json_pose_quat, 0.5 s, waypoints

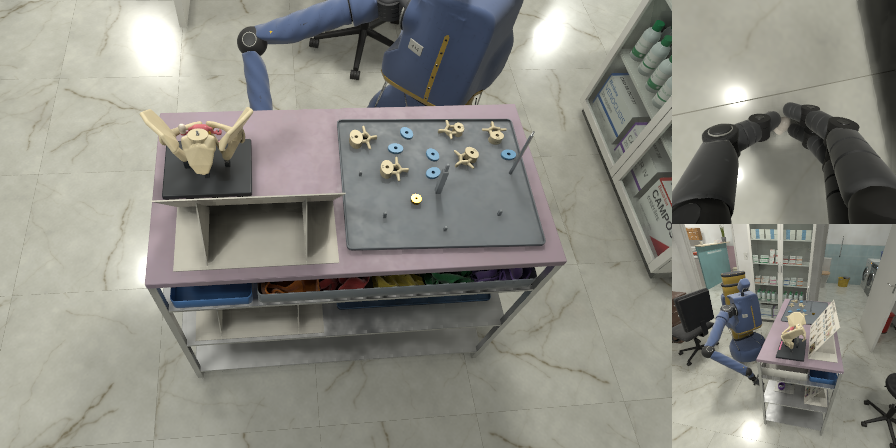R 698 -211 37, -4 39 -92, 90 42 14, 5, tips 0 -16 176, 15 8 176, -15 16 179. Base. Camera 1729 605 2159, -44 -25 -86, -59 81 6
{"arm": {"position": [0.698, -0.211, 0.037], "rotation": [0.124, -0.515, -0.833, -0.160], "gripper": 0.005, "thumb": [0.000, -0.016, 0.176], "index": [0.015, 0.008, 0.176], "middle": [-0.015, 0.016, 0.179]}, "base": [0.000, 0.000, 0.000]}

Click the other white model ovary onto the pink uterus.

{"arm": {"position": [0.699, -0.216, 0.038], "rotation": [0.234, -0.484, -0.784, -0.311], "gripper": 0.000, "thumb": [0.000, -0.011, 0.174], "index": [0.015, 0.007, 0.177], "middle": [-0.015, 0.010, 0.177]}, "base": [0.000, 0.000, -0.001]}
